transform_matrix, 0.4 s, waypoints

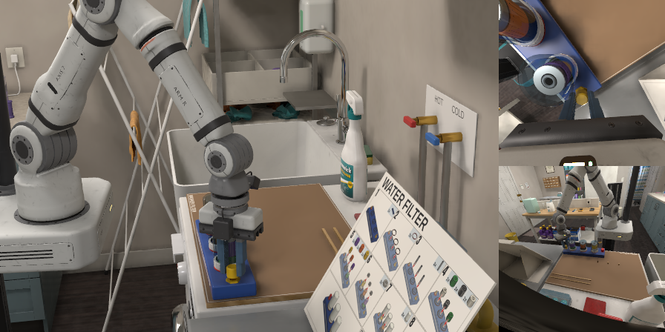R 457 -292 70, 0 0 -100, 90 -43 0, 23. Base. Camera 450 -1549 708, 3 94 -33, 100 -5 -3
matrix: 0.429 0.903 -0.005 0.457 0.903 -0.429 0.000 -0.292 -0.002 -0.005 -1.000 0.070; gripper: 0.023
base: 0.000 0.000 0.000

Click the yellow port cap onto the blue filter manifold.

matrix: 0.429 0.903 -0.004 0.457 0.903 -0.429 -0.001 -0.292 -0.003 -0.003 -1.000 0.060; gripper: 0.000
